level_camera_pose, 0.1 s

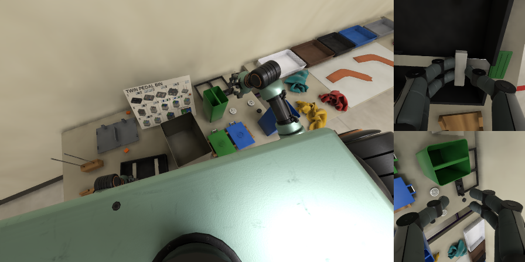R 189 511 480, -15 82 55, -22 -57 79, 32, tips 0 -25 146, 12 24 147, -12 24 146. L -378 830 31, 0 100 0, 20 0 -98, 11, tips 0 16 145, 12 -12 146, -12 -12 146. Base. Camera 884, 0 91 42, 100 0 0
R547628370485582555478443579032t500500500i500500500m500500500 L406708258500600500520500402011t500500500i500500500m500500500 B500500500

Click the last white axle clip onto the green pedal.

Rt500499500 L406708258500600500520500402000t500480491i500519491m500519491
